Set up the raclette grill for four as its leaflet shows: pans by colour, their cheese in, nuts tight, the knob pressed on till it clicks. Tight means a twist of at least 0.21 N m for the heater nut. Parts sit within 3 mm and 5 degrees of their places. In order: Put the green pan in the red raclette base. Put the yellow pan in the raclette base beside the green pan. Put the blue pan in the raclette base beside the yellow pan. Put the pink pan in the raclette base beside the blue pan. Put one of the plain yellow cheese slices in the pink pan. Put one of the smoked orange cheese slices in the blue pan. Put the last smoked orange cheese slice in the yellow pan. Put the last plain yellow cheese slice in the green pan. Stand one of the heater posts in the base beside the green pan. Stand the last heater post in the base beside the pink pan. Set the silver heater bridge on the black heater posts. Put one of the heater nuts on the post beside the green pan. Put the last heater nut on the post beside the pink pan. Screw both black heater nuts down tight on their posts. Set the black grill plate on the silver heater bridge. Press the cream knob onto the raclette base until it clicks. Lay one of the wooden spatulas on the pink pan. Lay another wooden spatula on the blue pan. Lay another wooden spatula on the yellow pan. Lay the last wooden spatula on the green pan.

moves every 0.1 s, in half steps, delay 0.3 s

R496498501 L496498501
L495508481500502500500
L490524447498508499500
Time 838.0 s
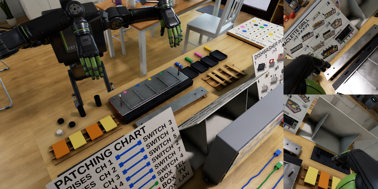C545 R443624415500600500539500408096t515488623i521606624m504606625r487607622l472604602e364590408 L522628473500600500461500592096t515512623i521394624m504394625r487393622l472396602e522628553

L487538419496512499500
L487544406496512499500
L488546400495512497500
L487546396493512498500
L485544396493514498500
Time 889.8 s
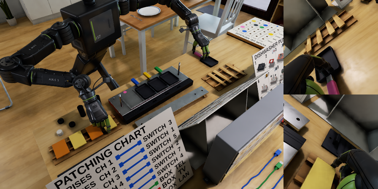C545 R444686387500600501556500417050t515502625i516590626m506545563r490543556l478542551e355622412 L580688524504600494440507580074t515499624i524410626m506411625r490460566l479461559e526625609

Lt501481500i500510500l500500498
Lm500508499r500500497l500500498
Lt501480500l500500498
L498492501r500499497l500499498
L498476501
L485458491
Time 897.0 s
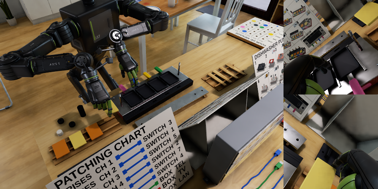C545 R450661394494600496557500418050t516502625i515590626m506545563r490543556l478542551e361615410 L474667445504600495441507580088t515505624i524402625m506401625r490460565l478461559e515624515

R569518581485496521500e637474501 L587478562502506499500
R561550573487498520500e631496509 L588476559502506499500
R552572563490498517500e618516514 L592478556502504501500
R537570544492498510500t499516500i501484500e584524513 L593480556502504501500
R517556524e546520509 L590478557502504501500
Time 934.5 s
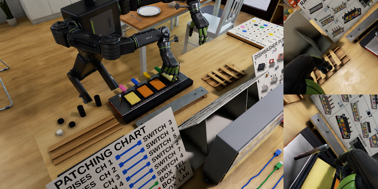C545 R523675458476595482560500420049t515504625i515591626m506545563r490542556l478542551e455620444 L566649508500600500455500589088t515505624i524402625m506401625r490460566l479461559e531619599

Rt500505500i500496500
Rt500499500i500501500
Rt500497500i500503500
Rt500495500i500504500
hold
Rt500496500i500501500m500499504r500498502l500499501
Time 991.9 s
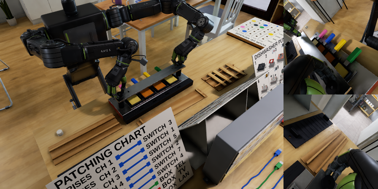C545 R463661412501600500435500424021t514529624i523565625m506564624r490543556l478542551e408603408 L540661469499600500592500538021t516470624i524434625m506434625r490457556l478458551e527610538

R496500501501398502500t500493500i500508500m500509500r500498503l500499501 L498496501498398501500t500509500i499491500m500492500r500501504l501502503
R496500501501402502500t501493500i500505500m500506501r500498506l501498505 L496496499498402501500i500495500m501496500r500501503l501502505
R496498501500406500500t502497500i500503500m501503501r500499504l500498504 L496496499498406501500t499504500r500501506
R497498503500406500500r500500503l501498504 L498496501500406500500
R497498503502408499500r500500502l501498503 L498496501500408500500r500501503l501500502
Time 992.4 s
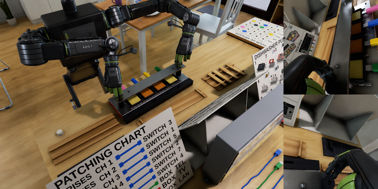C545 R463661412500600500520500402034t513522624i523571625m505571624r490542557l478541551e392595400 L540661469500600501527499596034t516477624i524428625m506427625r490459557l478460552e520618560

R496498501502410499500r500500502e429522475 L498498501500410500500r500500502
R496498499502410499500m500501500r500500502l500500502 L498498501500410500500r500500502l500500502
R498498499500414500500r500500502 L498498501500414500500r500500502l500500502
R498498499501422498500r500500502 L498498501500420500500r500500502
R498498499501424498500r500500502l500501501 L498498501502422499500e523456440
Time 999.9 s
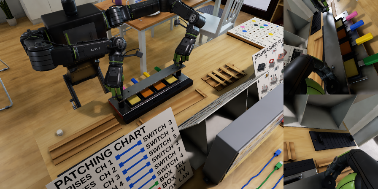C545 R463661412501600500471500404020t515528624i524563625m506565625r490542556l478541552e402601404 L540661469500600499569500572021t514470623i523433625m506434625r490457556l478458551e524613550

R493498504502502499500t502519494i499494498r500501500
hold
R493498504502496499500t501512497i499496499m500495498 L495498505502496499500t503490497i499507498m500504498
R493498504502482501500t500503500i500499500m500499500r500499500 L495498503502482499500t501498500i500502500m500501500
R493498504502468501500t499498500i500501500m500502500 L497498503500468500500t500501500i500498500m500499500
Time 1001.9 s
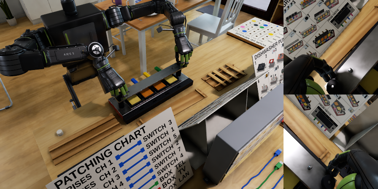C545 R463661412499600500579500439040t515519624i524574625m506574625r490540566l479539559e376599392 L540662469499600500458500591040t515481624i524426625m506425625r490459565l478460558e517622566

R498498499502426499500 L498496501502422499500
R500498500502424499500e501562489 L498496501502422499500
R500498500499422498500e518590491 L498498499502422499500
R498500501500414500500t500501500e539602500 L498498501501416502500t500499500m500501500e516456413
R496498501500402500500t501508499i499497500m500497500r500500499l500500499e563580510 L498498501501404502500t500493499i499503500m500504499r500500499l500500499
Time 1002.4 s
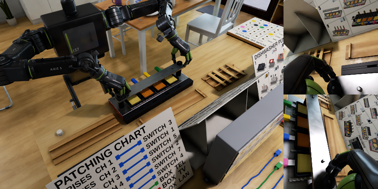C545 R463661412499600500599501511040t515519624i524575625m506574625r490540566l479539559e366606388 L540662469500600499406500535040t515481624i524426625m506425625r490459566l479461560e522615555

R496498501500414500500t500509500i499491500m500491500r500500501l500500501 L498496501502416499500t500491500i500509500m500509500r500501500l501500500
R499498502500456500500t500509500i500489500m500489500 L496498501502456499500t500498500i500501500m500501500
R499498502500492500500t500503500i500498500m500498500r500499500l501500500 L496498501502490499500t501494499i500502499m500502499r500500498l500499499
R497498503498506501500t501510497i499498499m500498498r500500497l500500497 L497496503501506502500t502486497i499503499m500503498r500500497l500500497
R496498501498526501500t501518494i499495498m500495497 L498496501501526502500t502483496i499506499m500506498r500500497
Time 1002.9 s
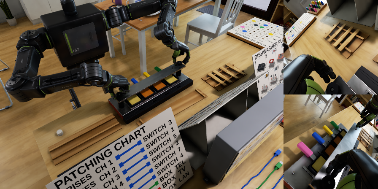C545 R463661411500600500563500578030t515525624i523571625m506571625r490540565l479539559e376626389 L540662469500600499409500460032t514477624i524430625m506430625r490460566l479461559e526605535

R498498501500562500500r500500497l501500497 L500498500500560500500t502482495i499508498m500508498r500500497l501500497
R499496502499586498500t502517495i499493498m499491497r500500497l501501497 L501498502500586500500t502482496i499506499r500500497
R499496502499590498500i499492498e454466491 L501496504500592500500t501483495m500506499r500500497l501499498
R500496500500588500500r500500497l500500498 L503496505499588498500t498483495i500505499m499507498r500500497l500500498
R499498498500588500500r500500497l500500498e489476499 L503498503498588499500t496484495l500500498
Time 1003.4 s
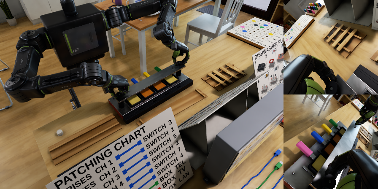C545 R463661411499600500576501565021t515530623i524566625m507567624r490540563l479539557e373625388 L540662468500600500403500476023t516473623i523435624m506434623r490460563l479461556e526607538

R498498499500588500500t501517495l500500498 L501498504498590501500m500506498r500499497l500500498
R498498499500590500500r500501497l500501498 L501498504500592500500t495484495l500499498
R499498498500592500500 L503498505499590498500t494484495
R499498498499592498500 L503498505498590499500
R499498498499590498500t500517495r500501499l500501499 L503498503498590501500r499499499l500499499
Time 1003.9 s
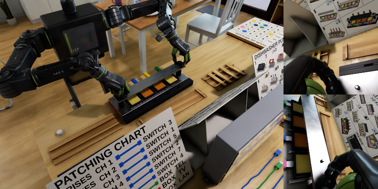C545 R462661412499600500599501489021t516530624i524566625m506567624r490540559l479540553e367618387 L539662468499600500417499555021t519471624i524436624m506435624r491460558l479460553e521618559

R499498496500590500500e575482524 L505500503498590501500
R499498496501592502500 L505500503498592499500t494486495r499499499l500499499
R498498499501594502500r499501499e581464539 L504500501499594498500
R498498501501596502500e577434550 L502500501499596498500t493487496m499509497r500498499e525466446
R498498501501602502500e577420562 L502500501500602500500
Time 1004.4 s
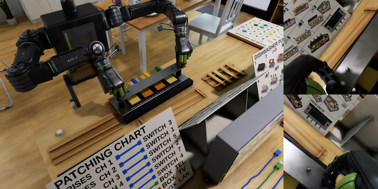C545 R463661412501600501559500419021t516530624i524565625m506566624r490541557l478542551e382614391 L539662469499600500485499599021t518470623i524435624m507434624r490459556l478459551e518621565

R498498499500608500500e572456560 L504498501498606501500
R496498499500608500500 L502498499498608501500
R496498499500580500500t500512497i499496499m500495499e543514530 L501498498498582501500t498492498i499505499m500507498
R496498499500500500500t500503500i500499500m500499500 L501498498500502500500t500499500i500501500m500502500
R494498502500426500500t501499500i500502500m500502500e463454487 L500498500501428498500t501502500i500499500m500499500
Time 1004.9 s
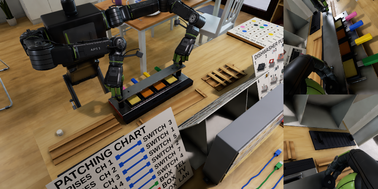C545 R463661412501600500470501405021t516529624i524565624m506566624r490542556l478542551e402601404 L539662469500600500569500572021t515469623i524434625m506433625r490457555l478458551e524613549

R495498503500394500500t501497500i500504500m500504500 L499498502499396498500t500504500i500497500m500497500
R495500503500390500500t499493499i500508500m500507500r500500501l500500501 L498498501498390499500t500508500i500494500m500495500r500501501l500500501
R496500501500394500500t498492499i500508500r500500503l501498503 L499496498498396499500t500508501i499493500m500494500r500502504l500501504
R498498501500400500500t499494500i500505501m501504501r500499504l501497504 L499496498498402501500i499494500r500503505l501503504
R498498501502404499500r500498507l500499503 L498496499498406501500t500503500i499498500m500499500r500501506l500501504
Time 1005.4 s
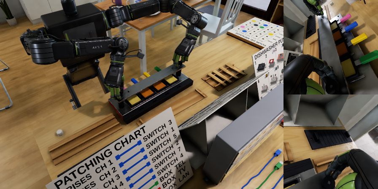C545 R463661412500600500482500402026t517526625i524567625m506568624r490542556l478542551e400596404 L540662469500600501560499580026t516471623i525432625m506430625r490457555l478458551e523614552

R497500503502406499500r500500504l501498503e420514465 L498496499500408500500
R497498503499406498500t500501500m500501500r500500504l500500504 L498496501500408500500t500501500r500500502l500500502
R497498503499406498500 L498496501500408500500r500500502
R497498503501408498500r500500502l500501503 L498498501500410500500r500500502l501500502
R498496501501414498500e455522487 L498498499499416498500r500500502
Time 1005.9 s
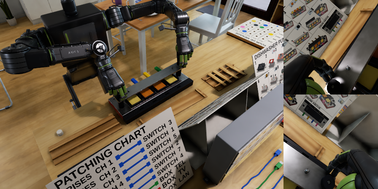C545 R463662412499600500567501425040t515519624i524574625m506574625r490540563l478539556e380598394 L540662469500600500474499597040t515480624i523425625m506425625r490459562l478460556e518622565

R498496501501422498500r500499501 L498498499499422498500r500500502l500500502e520464451
R498496501501424498500 L498498501500424500500
R498496501501424498500e501564489 L500496500500424500500
R498498501499424498500e516592492 L498500501502424501500l501501501e520456426
R498500501499418498500t500501500i500499500m500499500e536600497 L498500501502418501500t500497500i500504500m501504500
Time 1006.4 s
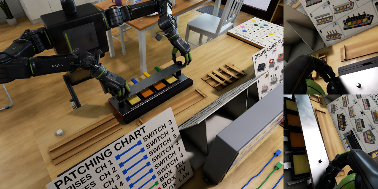C545 R463662412499600500600501496040t515519624i524574626m506575625r490541565l478539560e366603389 L540662469500600499413500549040t515480624i523425625m506425625r490459565l478460558e521617558

R498500501500406500500t500507499i500496499m500496499r500500499l501500499e560578509 L498496501502406499500
R496500501500412500500t500508500i500491500m500492500r500500501l501500500 L496498501502414501500t500490500i500511500m500511500
R498496501499450498500t500502500i500499500m500499500r500501500 L498496501500452500500t500497500i500501500m500501500
R496498501498488501500t500507499i500496499m500496499r500501499l500500499 L499498502500488500500t501491498i500501500m500502499r500500498l500499498
R495498503498506501500t499503500i500499500m500495500r501500500l500499500 L497496503501504502500t502484496i499502499m500503498r500500497l501500497
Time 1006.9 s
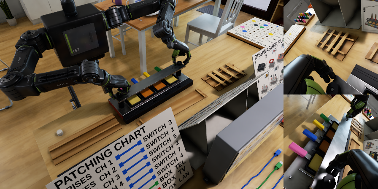C545 R463662411499600500575500566037t516521624i524573625m506573625r490540566l479539560e373624388 L540662469500600499403500475035t515478624i523428625m507428625r490459566l479461560e526606539

R497498503500524500500i500501500m500496500r500500501 L497498503501522502500t502481494i499506498m499506497r500500497l501500497
R498498501500558500500t500499500i500501500m500501500r500500501 L499498502500556500500t501479494i499508498m499507498r500500497l501500497e496514549
R498498499500584500500t502508498i499497499m500497498r500500498l500501498 L501498504500584500500m500506499r500500497
R497496503499592498500t502515496i499492498m500493497r500500497l501500497 L502496506500594500500t499482495r500500497l500500498
R499496504499588498500t502517495i499491498m500492497r500500497l501500497 L502496506499590498500i500504499r500500497l500500498
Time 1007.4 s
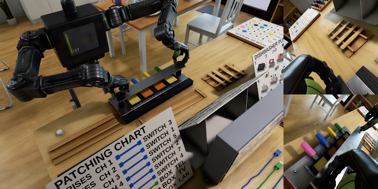C545 R463661412500600500565500576025t515527624i524568625m506568626r490540566l479539560e376625389 L540662468500600499408499462024t517474624i523435624m506435623r490460563l479461557e526605534

R499496502500588500500i499491498m499491497r500500497l501501497e489480499 L503498503499590498500l500500498
R501498502500588500500t503516495i499491498m499491497r500500497l501500497 L503498503500590500500t497482495r500499497l500499498
R501498502499590498500r500500497l500500498 L503498503500590500500
R500498500499592498500r500500497l500500498 L503500503498592499500m500506498l500499499
R500498500500590500500l500500498 L503500503498592499500
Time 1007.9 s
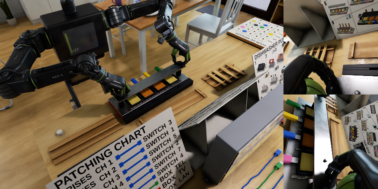C545 R462662412499600500600501507022t514531623i524567625m506567625r490540563l479539556e366619387 L539662468500600500408500539022t518473624i523436624m506436624r490460559l479461553e522615556

R500498500498590501500r500501497l500501498e574478520 L503498503498590501500r499499499l500499499
R500498500499592502500 L504500501498592501500
R499498498501592502500 L504500501498592501500
R499498498500594500500t502517495m500494498r499501499l500501499e580470537 L502500501498594499500t497484495i499506498m499507497r500499499
R498498499498586501500e571442543 L502500499498586499500
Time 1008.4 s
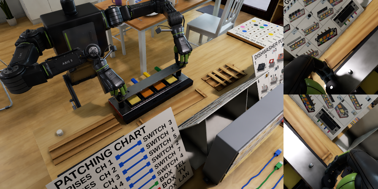C545 R462662412501600501572500431021t515530624i524567625m506566624r491540558l479540553e378615390 L539662469499600501467499594022t518471624i523435624m507435624r490459557l478459552e518622565

R498496499499552502500 L502498499498552501500
R497496497499518502500r500501499l500501499 L502498499498518501500
L501498498499504498500
hold
R497498497501510502500e508486508 L502498499499510498500t496485495i499508498m500508497l500499500
